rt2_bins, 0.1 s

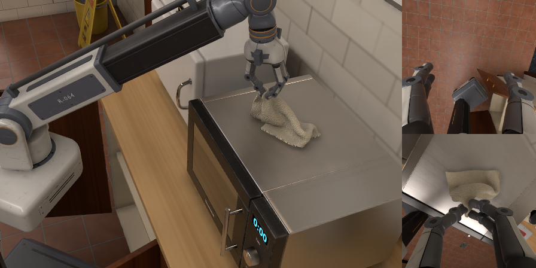R 273 -747 1313, 7 -18 -98, -7 -98 17, 2, tips 0 -12 147, 12 7 144, -12 5 144. L 439 634 1224, 13 15 -98, 76 -65 0, 126, tips 0 74 145, 12 -73 147, -12 -73 146. Camera -647 -933 1982, 70 27 -66, 39 -92 4

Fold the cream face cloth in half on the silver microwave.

0 127 133 123 131 130 130 255 128 128 128 128 128 128 128 128 128 128 128 128 128 128 128 0 128 128 128 128 128 128 128 128 128
